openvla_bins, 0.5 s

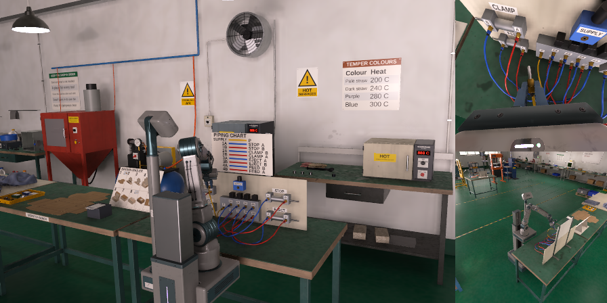R -106 203 2212, 10 77 63, 99 -1 -15, 14. Base. Camera 1625, -3 -99 -16

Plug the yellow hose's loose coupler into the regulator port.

204 138 144 130 190 139 1 128 128 128
